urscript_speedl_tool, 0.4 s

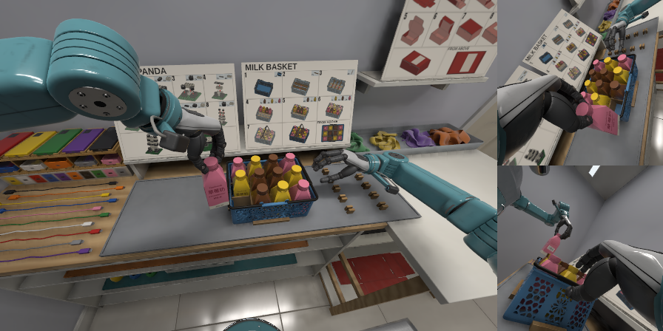R 228 380 358, -83 55 -10, -56 -82 14, 44, tips 15 17 124, 21 76 126, 4 76 125. L -84 246 265, -1 100 0, -50 -1 -87, 22, tips 16 -28 124, 22 -66 126, 4 -63 125. Camera 514, 0 69 72, 100 0 0

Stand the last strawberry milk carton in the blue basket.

speedl(in_tool([0.000, 0.000, 0.000, 0.00, 0.00, 0.00]), a=5) # right
rq_move(139) # right
set_thumb([0.000, 0.000, 0.000]) # right
set_index([0.000, 0.000, 0.000]) # right
set_middle([0.000, 0.000, 0.000]) # right
speedl(in_tool([0.056, -0.076, 0.000, 0.01, 0.00, 0.28]), a=5) # left
rq_move(237) # left
set_thumb([0.000, 0.000, 0.000]) # left
set_index([0.000, 0.000, 0.000]) # left
set_middle([0.000, 0.000, 0.000]) # left
